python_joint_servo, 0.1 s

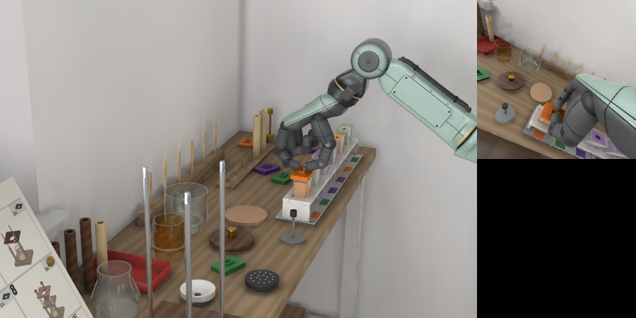R joints -51 -6 129 4 -89 9, 305 355 96, -15 7 -99, 69 73 -6, 2, tips 22 40 129, 25 67 131, 8 54 78, -13 51 69. Torso joints 653. Base. Camera -1054 955 681, 88 -30 -35, -32 -95 1
arm.servo_j([-0.897, -0.096, 2.255, 0.077, -1.557, 0.163])
arm.gripper.move(0.002)
arm.move_thumb(0.022, 0.040, 0.129)
arm.move_index(0.025, 0.067, 0.131)
arm.move_middle(0.008, 0.054, 0.078)
arm.move_ring(-0.013, 0.051, 0.069)
torso.move(0.653)
base.move(0.000, 0.000, 0.000)

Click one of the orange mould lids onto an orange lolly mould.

arm.servo_j([-0.898, -0.101, 2.247, 0.076, -1.544, 0.162])
arm.gripper.move(0.000)
arm.move_thumb(0.022, 0.045, 0.127)
arm.move_index(0.026, 0.064, 0.129)
arm.move_middle(0.008, 0.053, 0.078)
arm.move_ring(-0.013, 0.050, 0.070)
